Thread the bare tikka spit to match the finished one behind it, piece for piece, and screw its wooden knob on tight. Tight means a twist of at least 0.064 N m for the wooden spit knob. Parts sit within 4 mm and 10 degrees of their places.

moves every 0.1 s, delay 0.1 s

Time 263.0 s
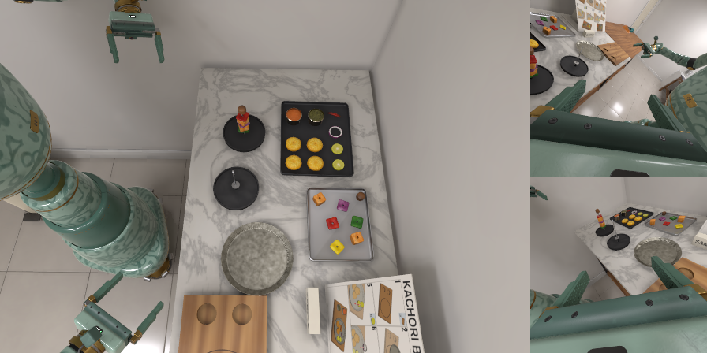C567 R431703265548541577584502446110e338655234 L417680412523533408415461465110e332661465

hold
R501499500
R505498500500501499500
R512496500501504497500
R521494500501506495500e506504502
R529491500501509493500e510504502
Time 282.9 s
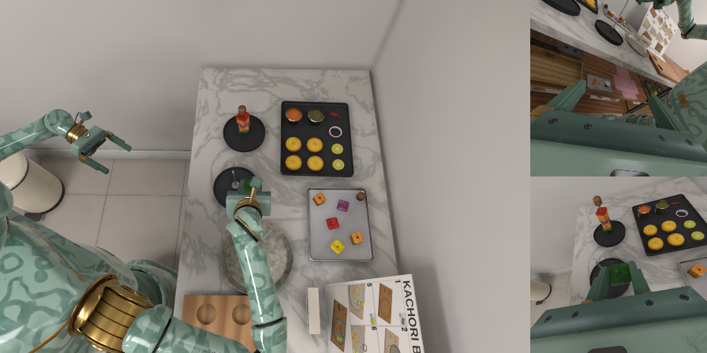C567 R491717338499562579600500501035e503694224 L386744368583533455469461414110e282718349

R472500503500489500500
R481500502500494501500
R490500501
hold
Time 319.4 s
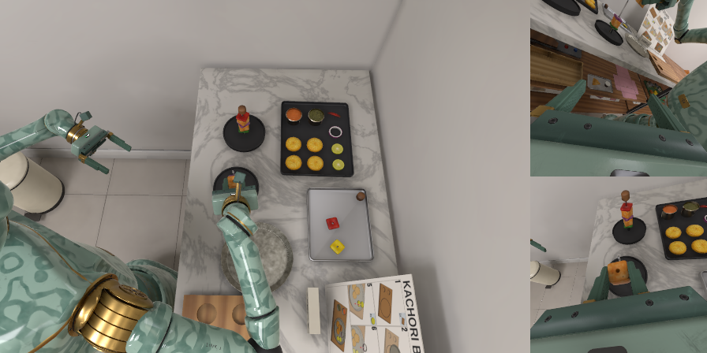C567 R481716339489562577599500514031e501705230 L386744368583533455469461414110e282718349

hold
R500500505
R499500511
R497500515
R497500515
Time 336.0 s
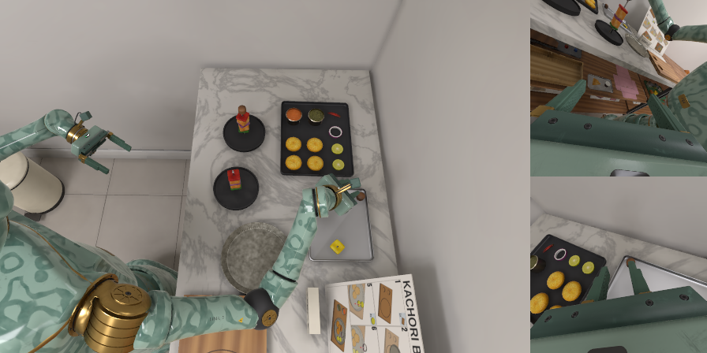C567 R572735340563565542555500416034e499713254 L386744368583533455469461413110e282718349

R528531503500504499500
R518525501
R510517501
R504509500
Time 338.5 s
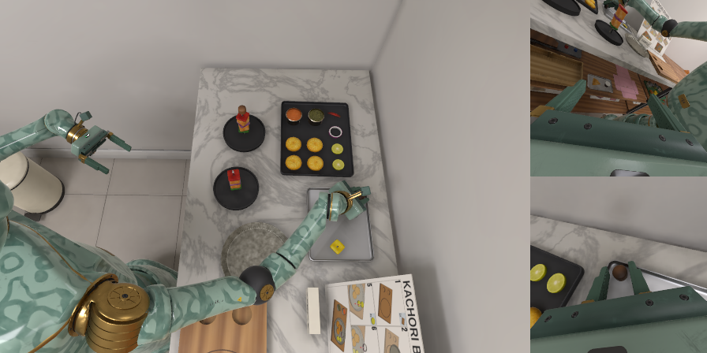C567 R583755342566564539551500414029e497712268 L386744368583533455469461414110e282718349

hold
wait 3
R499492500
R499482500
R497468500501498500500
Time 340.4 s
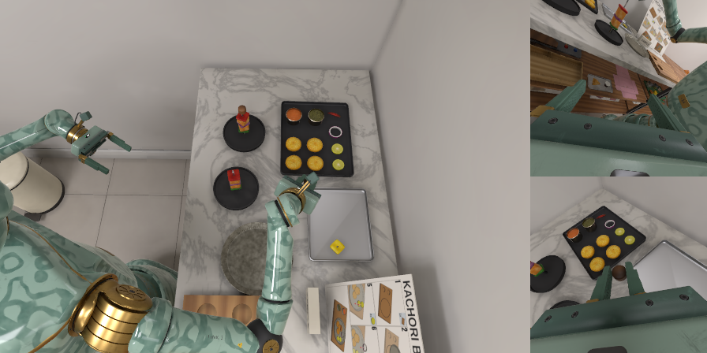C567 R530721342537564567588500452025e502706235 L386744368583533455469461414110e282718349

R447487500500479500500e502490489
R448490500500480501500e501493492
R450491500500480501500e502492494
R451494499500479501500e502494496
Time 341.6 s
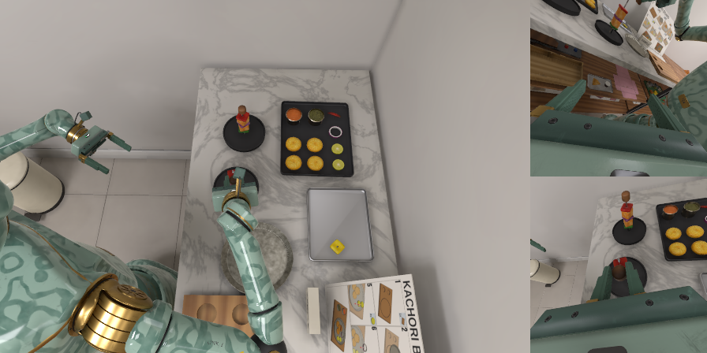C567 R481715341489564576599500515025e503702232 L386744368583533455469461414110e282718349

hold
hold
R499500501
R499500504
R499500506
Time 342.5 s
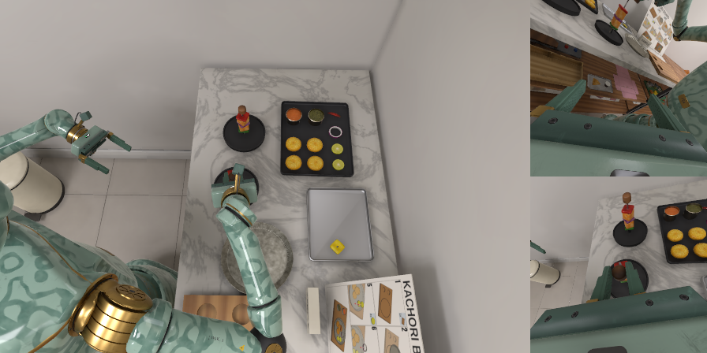C567 R480715344489564576599500515025e503705236 L386744368583533455469461414110e282718349

R499500505
R499500505
R500500506
R500500506
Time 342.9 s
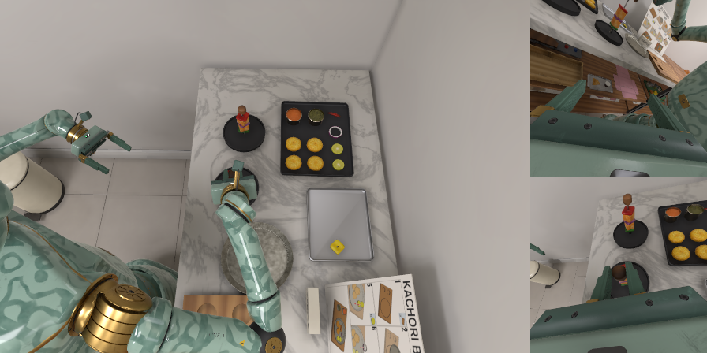C567 R480715346489564576599500515025e502706238 L386744368583533455469461414110e282718349

R499500505
R499500505
R499500505
R499501505
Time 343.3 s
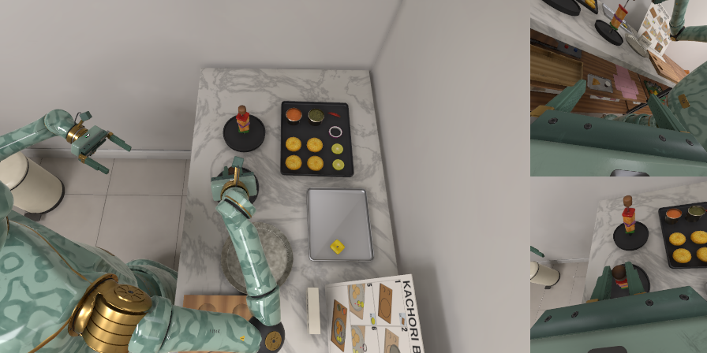C567 R480716348489564576599500515025e502707241 L386744368583533455469461414110e282718349

R499501505
R499502504
R499503503
R500504501
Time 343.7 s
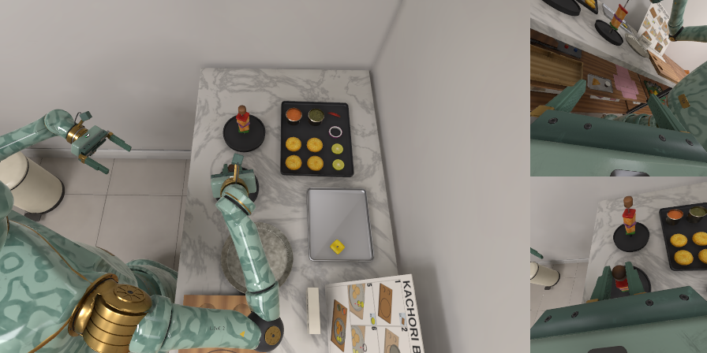C567 R480717351489564576599500515025e501709244 L386744368583533455469461414110e282718349

R500504500e497505500
R500504499
R500505499
R500504500
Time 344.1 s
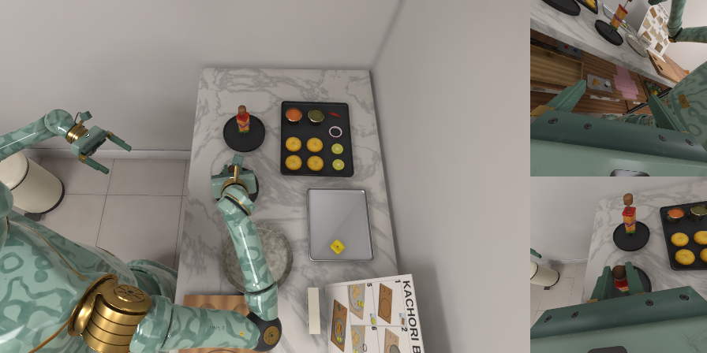C567 R480719351489564576599500515025e501710243 L386744368583533455469461414110e282718349

R500504500
R500504500
R500500500
hold
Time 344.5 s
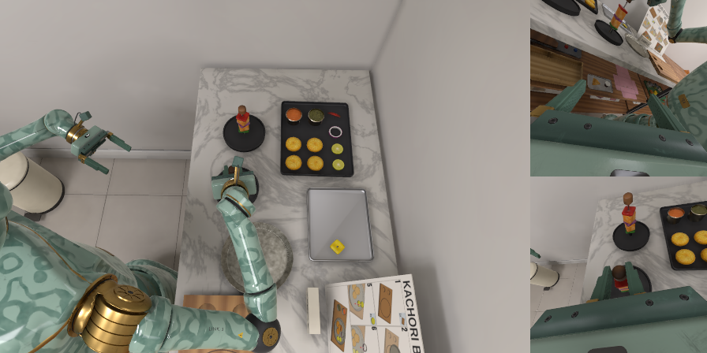C567 R480719351489563577599500515025e500711243 L385744368583533455469461414110e282718349

hold
hold
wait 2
R500500500500500500515
hold
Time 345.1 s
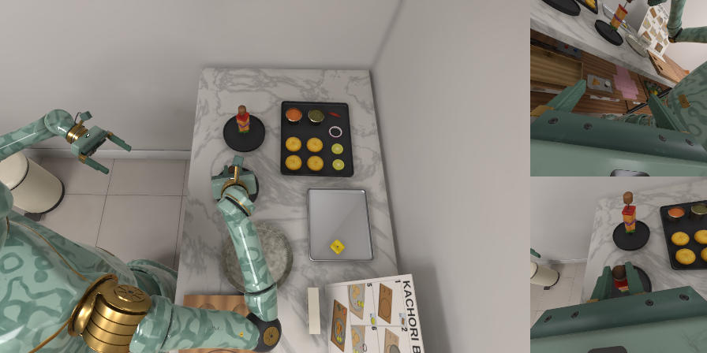C567 R480719351489564576599500515036e500711243 L386744368583533455469461414110e282718349

hold
hold
R499499500499500500500
R499501500494500499500
R499503500488500498500
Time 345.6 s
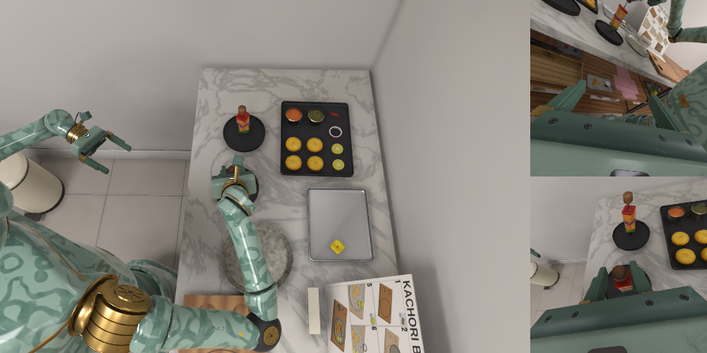C567 R480720351489565575599500515040e501710245 L386744368583533455469461414110e282718349

R500503499484500497500
R500503499483500497500
R500503499483500498500
R500503499483500498500
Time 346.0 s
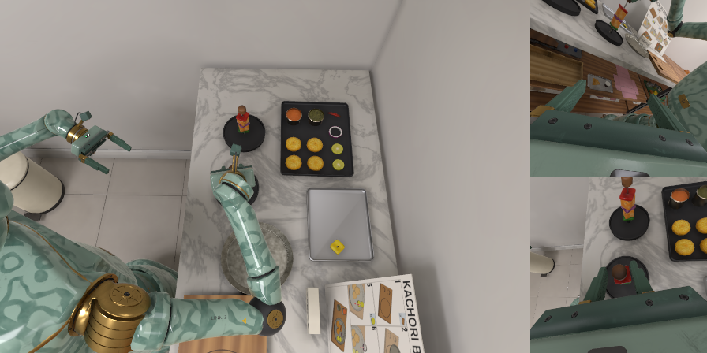C567 R479721351491578561599500515040e503706253 L386744368583533455469461414110e282718349

R500502498483500497500
R500502498483500497500
R500502498483500497500
R501502498483500497500
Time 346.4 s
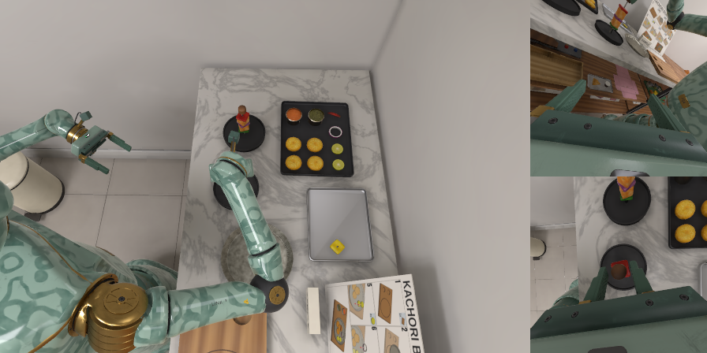C567 R479722350494591540599500515040e505700265 L386744368583533455469461414110e282718349

R500501498483500498500
R500501498483500498500
R500501498483500497500
R500501499483500497500
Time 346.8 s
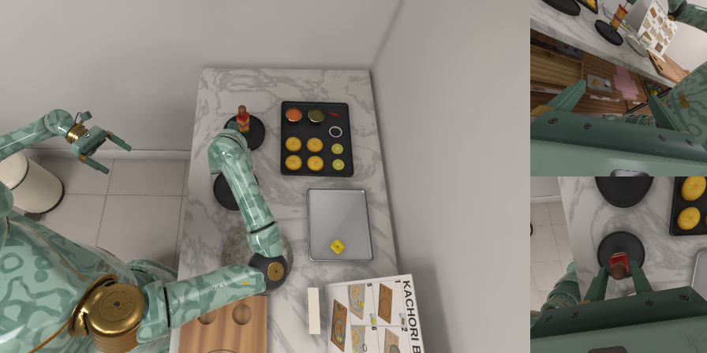C567 R480723349498599513599500515040e503690279 L386744368583533455469461414110e282718349

R500500499488500498500
R500499499
hold
hold
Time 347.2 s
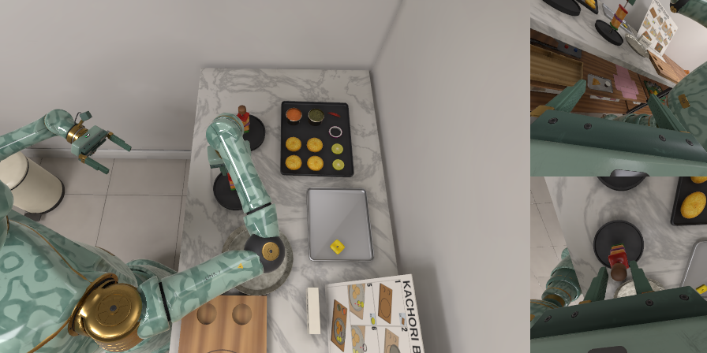C567 R480724349500600499599500515040e502687283 L386744368583533455469461414110e282718349

hold
R500500500500500500483
hold
hold
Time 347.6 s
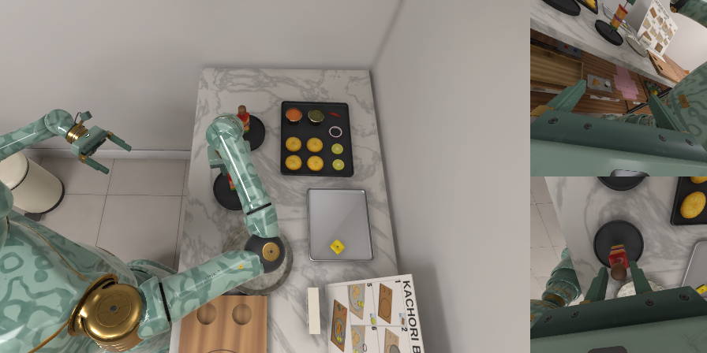C567 R480724349500600499599500515026e502687283 L386744368583533455469461414110e282718349

R500499499
R500499499500500500497
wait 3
R500500499500508500500
R500500499500528500500
R500501499500546500500
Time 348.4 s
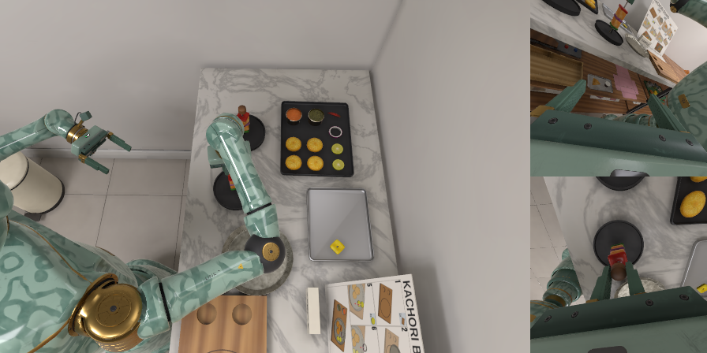C567 R480724349500600499599500511025e502686283 L386744368583533455469461414110e282718349

R500502499500553500500
R500503499500553499500
R500503499500554499500
R500502499500554500500
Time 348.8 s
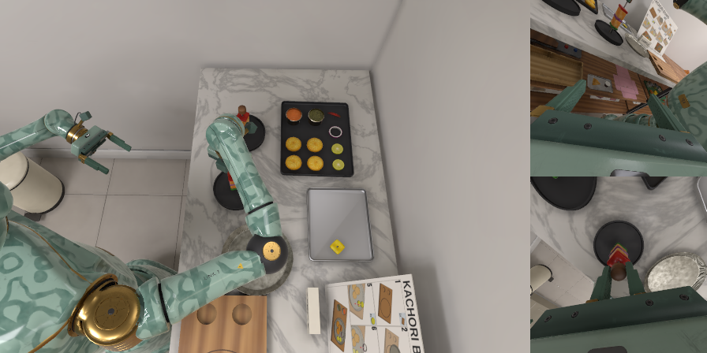C567 R480724349500600500583500444025e504681282 L386744368583533455469461414110e282718349

R500502499500554500500
R500501499499554500500
R500501499499554500500
R500501499500553500500
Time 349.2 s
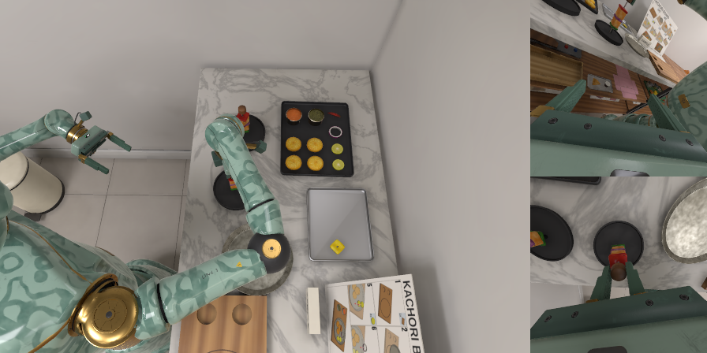C567 R480724349500600499508499400025e505674282 L386744368583533455469461414110e282718349

R500502499500553500500
R500502499500553500500
R500502499500553500500
R500501499499553500500
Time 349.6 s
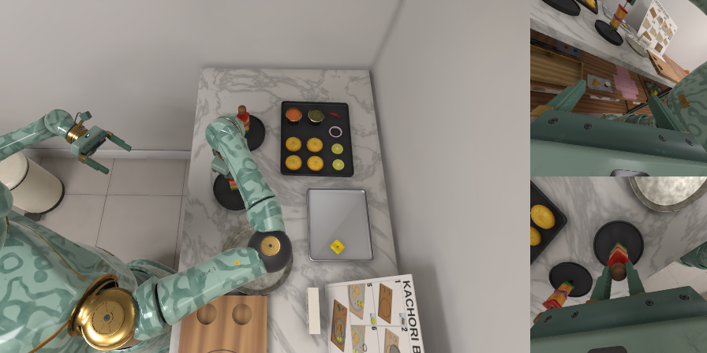C567 R480724349500600500436500423025e505669281 L386744368583533455469461414110e282718349

R500501499499553500500
R500502499500553500500
R500502499500554500500
R500501499500553500500
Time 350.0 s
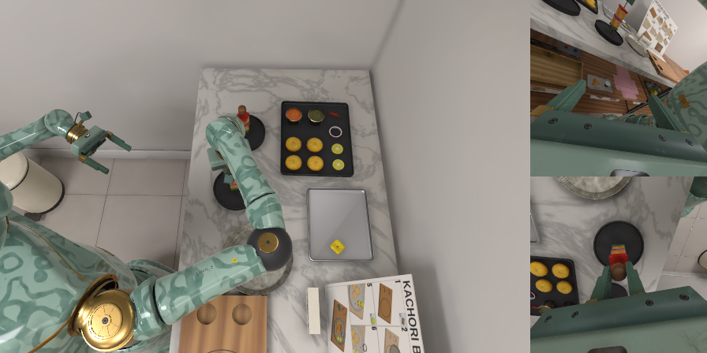C567 R480724349500600499402500481025e505665282 L386744368583533455469461414110e282718349

R500501499500553500500
R500502499500549500500
R500502499499539500500
R500501499499527500500
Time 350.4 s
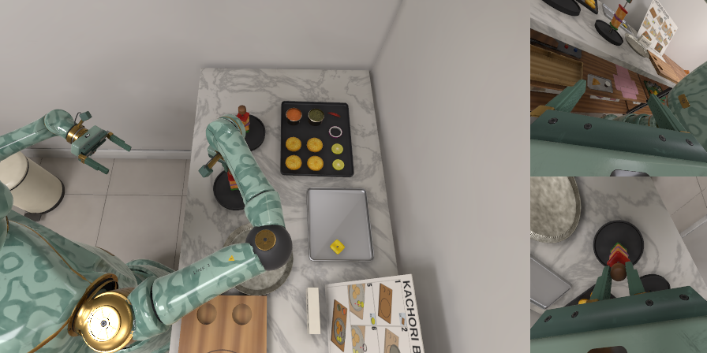C567 R480724349500600500416500554025e504661281 L385744368583533455469461414110e282718349

R500501499500513500500
R500501499500504500500
hold
hold
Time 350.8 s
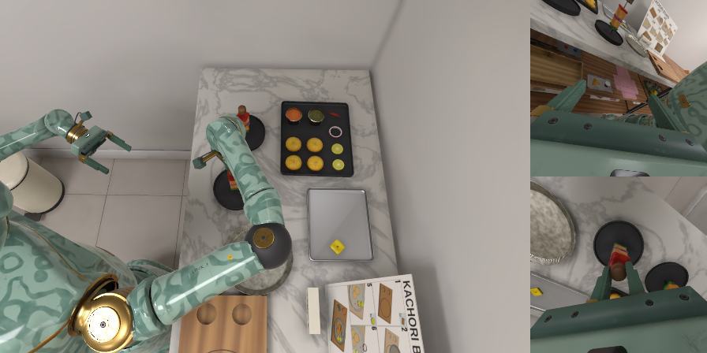C567 R480724349500600499432500574025e504659282 L386744368583533455469461414110e282718349

R500500500500500500500
hold
hold
hold
R500500499500499500509
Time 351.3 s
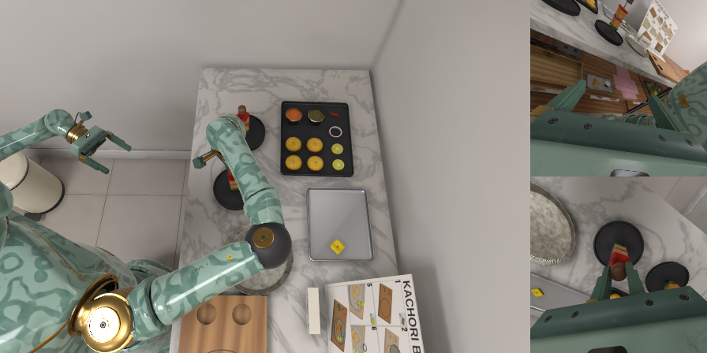C567 R480724349500600499433500574025e504659282 L386744368583533455469461414110e282718349

hold
R500500500500500500500
R500499500
R500499500500494500500
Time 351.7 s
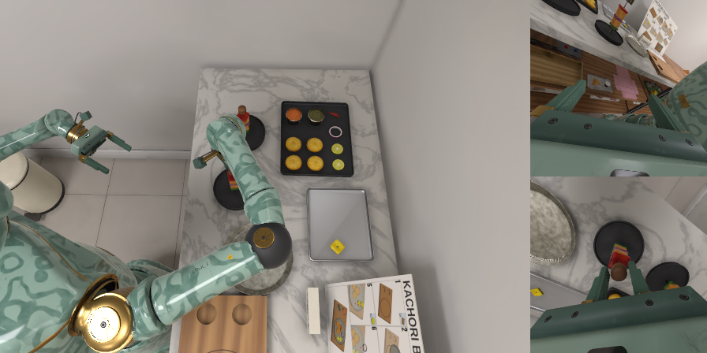C567 R480724349499600499433500574034e504659282 L386744368583533455469461414110e282718349

R500500499500474500500
R500501498500454500500
R500501499500444500500
R499500500501443500500
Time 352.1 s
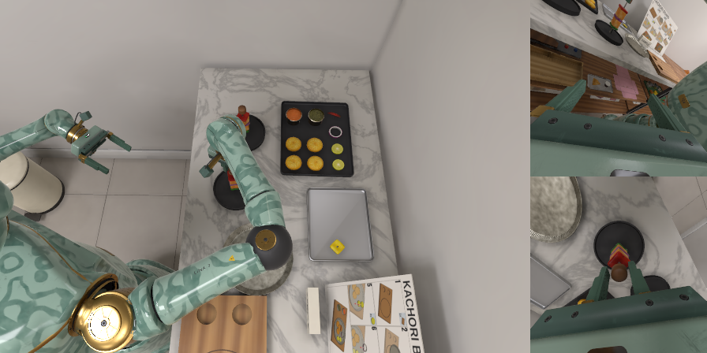C567 R480724349500600499404500526034e504663281 L386744368583533455469461414110e282718349

R499500500501443500500
R500500499500443500500
R500500499500443500500
R500500500500443500500
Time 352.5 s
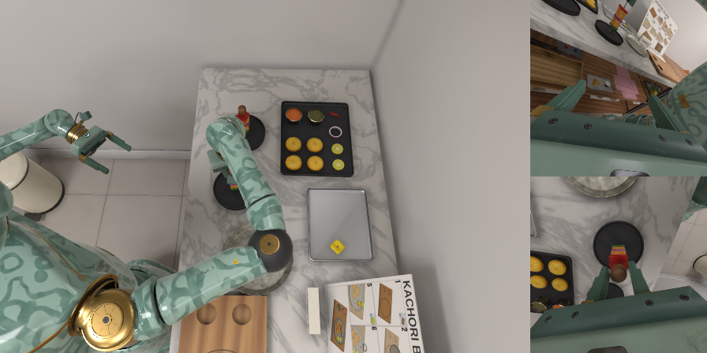C567 R480725349500600500416499446034e505668281 L386744368583533455469461414110e282718349

R500500500500443500500
R500499500500443500500
R500499500500443500500
R499500499501443500500
